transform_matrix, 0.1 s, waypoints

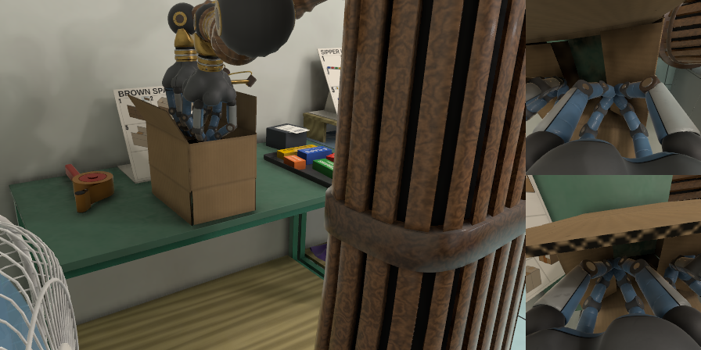R 628 4 996, -7 2 -100, -56 83 5, 1, tips 0 -9 180, 11 1 181, 0 11 181, -11 1 180. L 506 28 998, 19 -4 -98, -82 -56 -13, 6, tips 0 14 172, 7 1 172, -1 -11 172, -11 1 171. Base. Camera -447 615 1296, 73 -59 -33, -62 -78 1
right matrix: -0.828 -0.556 -0.072 0.628 -0.559 0.829 0.016 0.004 0.051 0.053 -0.997 0.996; gripper: 0.001; thumb: 0.000 -0.009 0.180; index: 0.011 0.001 0.181; middle: 0.000 0.011 0.181; ring: -0.011 0.001 0.180
left matrix: 0.544 -0.818 0.187 0.506 -0.828 -0.560 -0.038 0.028 0.135 -0.134 -0.982 0.998; gripper: 0.006; thumb: 0.000 0.014 0.172; index: 0.007 0.001 0.172; middle: -0.001 -0.011 0.172; ring: -0.011 0.001 0.171
base: 0.000 0.000 0.000

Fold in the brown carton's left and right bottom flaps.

right matrix: -0.828 -0.556 -0.077 0.629 -0.559 0.829 0.017 0.005 0.055 0.057 -0.997 0.993; thumb: 0.000 0.018 0.161; index: -0.027 0.000 0.151; middle: 0.000 -0.029 0.151; ring: 0.027 0.000 0.152
left matrix: 0.545 -0.819 0.182 0.506 -0.828 -0.559 -0.037 0.030 0.132 -0.131 -0.983 0.994; gripper: 0.000; thumb: 0.000 0.016 0.174; index: 0.007 0.000 0.172; middle: 0.000 -0.010 0.172; ring: -0.012 0.000 0.172
